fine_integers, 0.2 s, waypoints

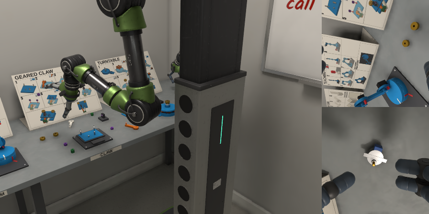R 607 -524 68, 0 0 -100, -99 -13 0, 47, tips 0 -33 129, 12 31 130, -12 31 130. L 464 340 222, 80 21 -56, -54 -14 -83, 126, tips 0 75 145, 12 -74 147, -12 -74 147. Base. Camera -733 751 692, 70 -59 -39, -65 -76 -1
60699,-52417,6792,23650,-20665,-1,4657,0,-3256,12893,1152,3099,13030,-1151,3122,13032,46433,34026,22219,-17907,13810,-7338,12610,0,7518,14543,1152,-7406,14654,-1151,-7406,14654,0,0,0

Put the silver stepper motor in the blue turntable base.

60710,-52419,5348,21023,-23378,-31,4645,0,-3164,12887,1152,3063,13021,-1152,3031,13022,46437,34028,22182,-17978,13862,-7382,12610,0,7519,14542,1151,-7410,14652,-1152,-7410,14652,61,-16,3
